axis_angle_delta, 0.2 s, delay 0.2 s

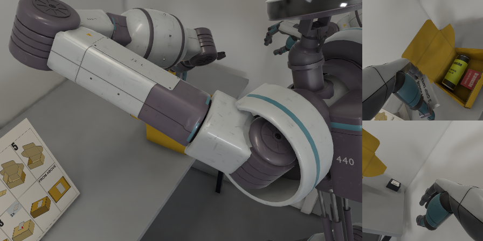R 514 -571 1025, 51 1 -86, 86 2 51, 31, tips 21 32 153, 30 84 155, 6 84 154. L 534 18 1057, 2 21 -98, -100 10 0, 101, tips 22 4 154, 30 -118 157, 6 -116 155. Base. Camera -192 718 1810, 52 -56 -65, -71 -71 4

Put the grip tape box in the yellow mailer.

right position: 0.0 0.1 0.1; rotation: -0.03 -0.88 0.48 0.1; gripper: 3.1; thumb: 0.0 0.1 0.0; middle: 0.0 -0.1 0.0
left position: 0.5 -4.8 -1.6; rotation: -0.16 0.04 -0.99 14.1; gripper: 8.7; thumb: 0.0 -1.1 0.2; index: 0.0 0.3 0.0; middle: 0.0 0.9 0.0
base: 0.0 0.0 0.0
